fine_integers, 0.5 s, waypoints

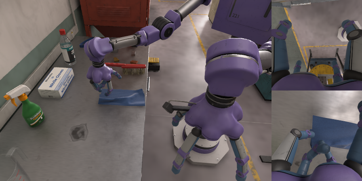R 753 -391 43, -1 0 -100, -16 99 0, 28, tips 0 -23 178, 140 0 160, 0 25 179, 26 0 113. L 787 200 252, -2 8 -100, -13 -99 -8, 195, tips 0 110 179, 110 0 179, 0 -110 179, -110 0 179. Camera 1112 256 702, -51 -54 -67, -73 68 1
75257,-39073,4322,2447,-31239,17,2798,0,-2307,17761,14032,-1,16045,-5,2451,17892,2564,-1,11336,78738,19953,25231,-30566,1934,345,19540,0,10977,17882,10986,0,17877,-1,-10986,17878,-10986,0,17877

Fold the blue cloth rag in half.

75501,-39435,1814,2697,-31292,110,2777,0,-2296,17756,13977,-1,16019,-5,2438,17894,2552,-1,11402,78716,19932,25222,-30571,1932,352,19540,0,10978,17881,10987,0,17877,-1,-10987,17877,-10987,0,17877
